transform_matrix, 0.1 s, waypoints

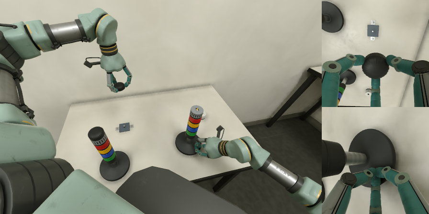R 477 38 775, 19 62 -76, -23 -73 -65, 0, tips 0 -5 146, 6 3 146, -4 3 146. L 445 437 1030, 0 0 -100, 28 96 0, 42, tips 0 30 146, 25 -15 146, -25 -13 146. Base. Head 28 45. Camera 95 39 1393, 62 33 -71, 47 -88 0
right matrix: 0.954 -0.229 0.194 0.477 -0.300 -0.726 0.618 0.038 -0.001 -0.648 -0.762 0.775; gripper: 0.000; thumb: 0.000 -0.005 0.146; index: 0.006 0.003 0.146; middle: -0.004 0.003 0.146
left matrix: -0.959 0.285 0.005 0.445 0.285 0.959 0.004 0.437 -0.004 0.005 -1.000 1.030; gripper: 0.042; thumb: 0.000 0.030 0.146; index: 0.025 -0.015 0.146; middle: -0.025 -0.013 0.146
base: 0.000 0.000 0.000
head: 0.489 0.787

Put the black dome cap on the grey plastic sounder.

right matrix: 0.953 -0.233 0.194 0.479 -0.304 -0.730 0.612 0.039 -0.001 -0.643 -0.766 0.767; gripper: 0.050; thumb: 0.000 0.027 0.121; index: -0.030 -0.017 0.108; middle: 0.033 -0.019 0.106
left matrix: -0.978 0.209 0.004 0.451 0.209 0.978 0.003 0.361 -0.003 0.004 -1.000 1.060; gripper: 0.028; thumb: 0.000 0.016 0.141; index: 0.008 -0.003 0.137; middle: -0.008 -0.003 0.139
base: 0.000 0.000 0.001
head: 0.479 0.787
